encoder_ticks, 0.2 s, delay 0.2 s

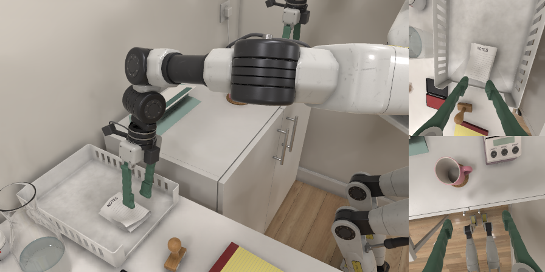R joints 166 7 -110 104 -66 34 -173, 510 -44 984, 0 0 -100, 0 -100 0, 124. L joints 149 51 -132 73 -75 7 -74, 628 628 830, 2 24 -97, -5 -97 -24, 43. Torso joints 289. Camera 170 1058 1469, 42 -68 -60, -85 -52 0
3935,2133,801,3235,1294,2440,84,124,3748,2627,548,2880,1193,2130,1211,43,289

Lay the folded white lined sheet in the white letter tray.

3932,2134,800,3238,1296,2437,86,124,3803,2645,535,2927,1159,2134,1222,83,292
